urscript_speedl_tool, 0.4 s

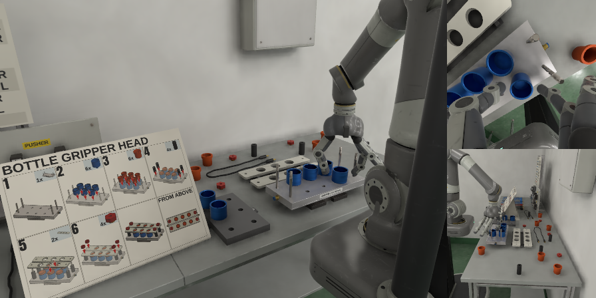R 345 434 937, 2 100 -1, 98 -2 -19, 63, tips 0 -44 176, 30 120 161, 0 42 178, -30 122 160. Base. Camera 524, -1 36 93, 100 4 0

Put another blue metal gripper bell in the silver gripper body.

speedl(in_tool([-0.013, -0.027, -0.118, 0.00, 0.00, 0.00]), a=5)
rq_move(148)
set_thumb([0.000, 0.000, 0.000])
set_index([0.000, 0.000, 0.000])
set_middle([0.000, 0.000, 0.000])
set_ring([0.000, 0.000, 0.000])
set_base([0.000, 0.000, 0.000])
